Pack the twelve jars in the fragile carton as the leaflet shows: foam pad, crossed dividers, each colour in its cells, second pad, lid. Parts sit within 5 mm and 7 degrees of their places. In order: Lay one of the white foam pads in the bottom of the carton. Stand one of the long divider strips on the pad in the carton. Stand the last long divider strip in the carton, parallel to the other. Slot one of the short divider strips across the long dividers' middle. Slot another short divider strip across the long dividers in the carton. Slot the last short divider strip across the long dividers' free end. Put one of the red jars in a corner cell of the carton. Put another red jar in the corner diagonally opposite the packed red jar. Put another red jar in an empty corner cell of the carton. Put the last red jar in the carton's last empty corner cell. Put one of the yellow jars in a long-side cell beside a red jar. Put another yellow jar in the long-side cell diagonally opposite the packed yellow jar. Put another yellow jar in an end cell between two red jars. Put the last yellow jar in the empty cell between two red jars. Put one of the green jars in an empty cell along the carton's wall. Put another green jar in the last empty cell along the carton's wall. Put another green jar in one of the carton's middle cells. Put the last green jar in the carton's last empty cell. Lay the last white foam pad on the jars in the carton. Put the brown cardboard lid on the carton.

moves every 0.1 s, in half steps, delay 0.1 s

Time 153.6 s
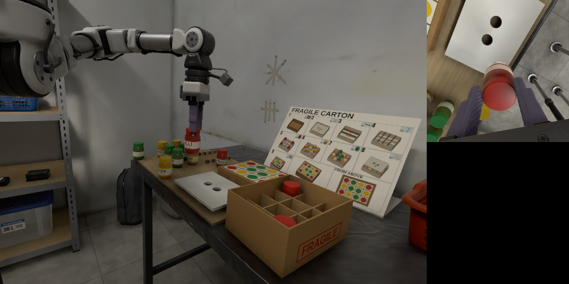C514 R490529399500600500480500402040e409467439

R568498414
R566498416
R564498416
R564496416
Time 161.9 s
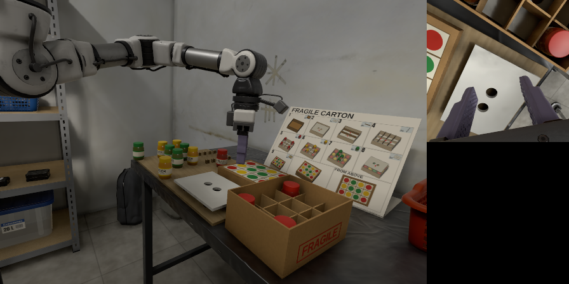C514 R520544386500600499480499402054e444472432

R488502609
R486504609
R487504607
R487506605
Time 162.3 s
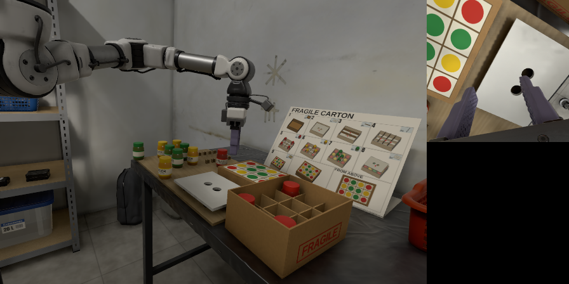C514 R517544408500600499480499402054e433474437

R487504605
R488502609
R488502611
R486500611
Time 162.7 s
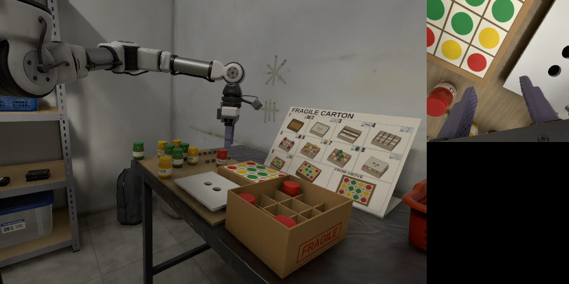C514 R514545430500600499480499402054e426476439

R485498607
R485500601
R488506591
R491514570
